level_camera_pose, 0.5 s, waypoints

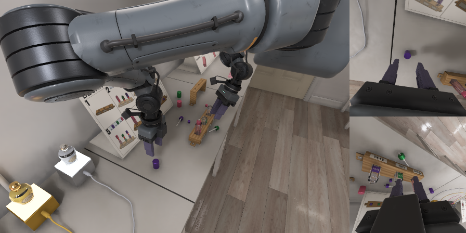R 183 538 667, -39 91 -16, 25 -7 -97, 30. L -70 527 464, 0 100 0, 46 0 89, 46. Camera 1440, 0 64 77, 100 0 0
R546634417461591484525493403030 L482632366500600500546500589046

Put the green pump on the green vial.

R558642424442573465550499414030
